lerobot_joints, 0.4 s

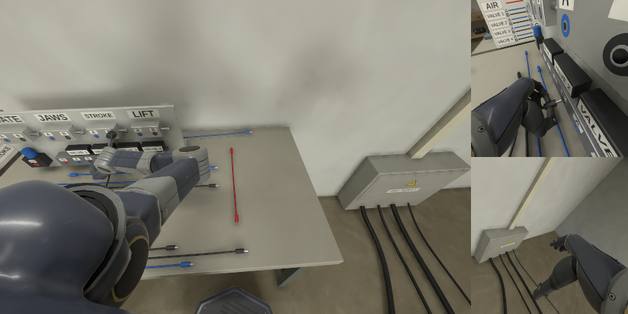R joints 76 79 -56 103 41 -87 43, 511 -477 1225, 28 -20 -94, 77 -53 34, 96, tips 15 -12 123, 21 106 124, 4 106 125, -13 107 122, -28 104 102. L joints 18 62 98 74 -49 -32 22, 330 714 893, 42 23 -88, 49 -87 0, 2, tips 18 -34 106, 19 -58 108, 6 -46 62, -10 -43 55, -22 -42 50. Torso joints 653. Base. Head 25 48. Camera 105 33 1513, 61 28 -74, 42 -91 0
{"right_j1.pos": 75.8, "right_j2.pos": 79.0, "right_j3.pos": -55.6, "right_j4.pos": 102.6, "right_j5.pos": 40.7, "right_j6.pos": -86.7, "right_j7.pos": 42.7, "right_grip.pos": 100, "right_thumb_x.pos": 14.9, "right_thumb_y.pos": -12.0, "right_thumb_z.pos": 123.1, "right_index_x.pos": 21.1, "right_index_y.pos": 105.7, "right_index_z.pos": 124.2, "right_middle_x.pos": 4.0, "right_middle_y.pos": 106.2, "right_middle_z.pos": 125.3, "right_ring_x.pos": -12.5, "right_ring_y.pos": 106.7, "right_ring_z.pos": 121.6, "right_little_x.pos": -28.2, "right_little_y.pos": 104.4, "right_little_z.pos": 102.2, "left_j1.pos": 17.7, "left_j2.pos": 61.6, "left_j3.pos": 97.9, "left_j4.pos": 74.2, "left_j5.pos": -49.0, "left_j6.pos": -31.7, "left_j7.pos": 22.1, "left_grip.pos": 3, "left_thumb_x.pos": 18.0, "left_thumb_y.pos": -34.2, "left_thumb_z.pos": 105.7, "left_index_x.pos": 19.1, "left_index_y.pos": -57.8, "left_index_z.pos": 107.7, "left_middle_x.pos": 6.2, "left_middle_y.pos": -45.6, "left_middle_z.pos": 62.4, "left_ring_x.pos": -9.9, "left_ring_y.pos": -43.3, "left_ring_z.pos": 54.9, "left_little_x.pos": -22.3, "left_little_y.pos": -42.0, "left_little_z.pos": 50.0, "t1.pos": 653.2, "forward.pos": 0.0, "left.pos": 0.0, "turn_left.pos": 0.0, "pan.pos": 25.0, "tilt.pos": 48.0}

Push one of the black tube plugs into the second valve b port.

{"right_j1.pos": 75.8, "right_j2.pos": 79.0, "right_j3.pos": -55.6, "right_j4.pos": 102.6, "right_j5.pos": 40.7, "right_j6.pos": -86.7, "right_j7.pos": 42.7, "right_grip.pos": 100, "right_thumb_x.pos": 14.9, "right_thumb_y.pos": -11.9, "right_thumb_z.pos": 123.1, "right_index_x.pos": 21.1, "right_index_y.pos": 105.6, "right_index_z.pos": 124.2, "right_middle_x.pos": 3.9, "right_middle_y.pos": 106.2, "right_middle_z.pos": 125.3, "right_ring_x.pos": -12.6, "right_ring_y.pos": 106.7, "right_ring_z.pos": 121.6, "right_little_x.pos": -28.2, "right_little_y.pos": 104.3, "right_little_z.pos": 102.2, "left_j1.pos": 18.4, "left_j2.pos": 62.2, "left_j3.pos": 97.8, "left_j4.pos": 72.9, "left_j5.pos": -50.8, "left_j6.pos": -31.1, "left_j7.pos": 23.5, "left_grip.pos": 0, "left_thumb_x.pos": 18.7, "left_thumb_y.pos": -42.4, "left_thumb_z.pos": 101.5, "left_index_x.pos": 20.5, "left_index_y.pos": -48.1, "left_index_z.pos": 102.2, "left_middle_x.pos": 6.3, "left_middle_y.pos": -45.5, "left_middle_z.pos": 62.5, "left_ring_x.pos": -10.8, "left_ring_y.pos": -44.2, "left_ring_z.pos": 54.0, "left_little_x.pos": -22.0, "left_little_y.pos": -42.0, "left_little_z.pos": 49.9, "t1.pos": 653.2, "forward.pos": 0.2, "left.pos": -0.1, "turn_left.pos": 0.0, "pan.pos": 25.0, "tilt.pos": 48.0}
